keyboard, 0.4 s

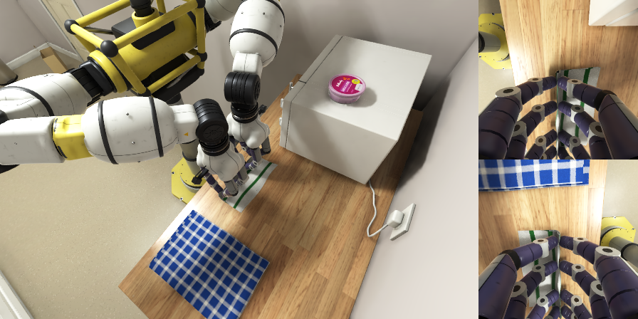R -113 754 415, 1 100 -1, -80 1 60, 0, tips 29 -12 235, 29 13 235, -29 13 235, -29 -13 235. L -26 754 533, 1 100 -1, 80 -1 -60, 0, tips 29 10 235, 29 -15 235, -29 -13 236, -29 12 236. Camera 797, -7 82 57, 100 9 0

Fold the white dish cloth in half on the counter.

R> a9 f7 w7 L> a9 f6 w7
